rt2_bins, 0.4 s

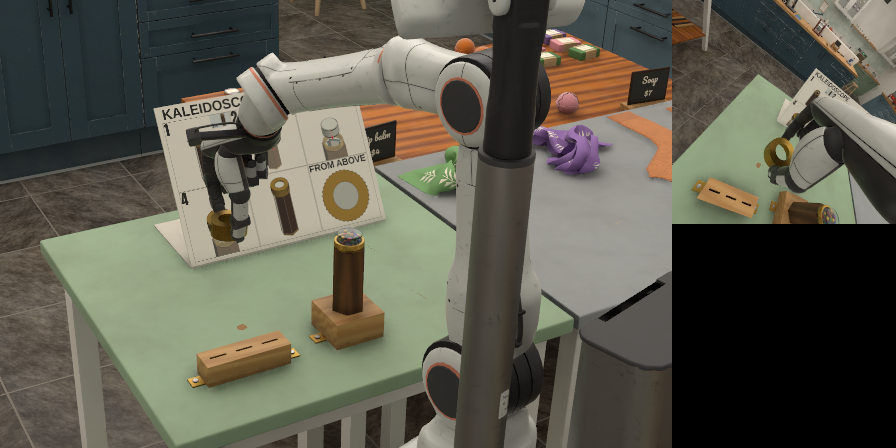R 610 -46 228, 0 0 -100, 95 -30 0, 32, tips 21 29 176, 22 102 178, 9 64 89, -15 61 79, -31 59 72. Camera -621 920 1043, 63 -62 -47, -69 -72 2

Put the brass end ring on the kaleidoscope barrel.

0 114 103 138 127 128 168 223 128 128 128 128 128 128 128 128 128 128 128 128 128 128 128
